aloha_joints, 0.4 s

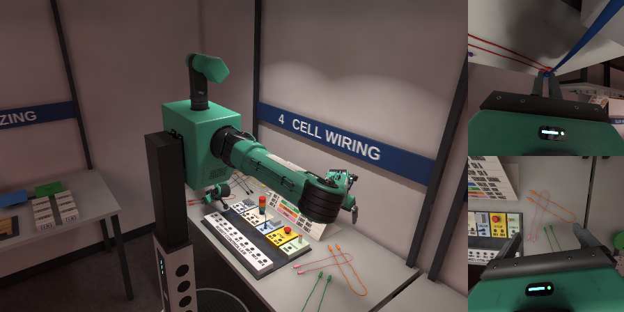R joints 72 95 -92 127 70 -54 25, 435 -456 337, 34 8 -94, 22 -98 0, 110. L joints 51 35 -128 107 51 -99 25, 220 333 57, -19 73 -65, -97 -25 0, 12. Torso joints 880. Base. Camera -509 -1103 1089, 50 76 -42, 83 -55 -1
[0.895, 0.612, -2.228, 1.875, 0.895, -1.734, 0.428, 0.11, 1.251, 1.659, -1.601, 2.217, 1.221, -0.944, 0.435, 1.00, 0.880, 0.000, 0.000, 0.000]

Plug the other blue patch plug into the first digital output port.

[0.944, 0.587, -2.139, 2.168, 0.848, -1.832, 0.687, 0.00, 1.251, 1.659, -1.601, 2.217, 1.220, -0.944, 0.435, 1.00, 0.880, 0.000, 0.000, 0.000]
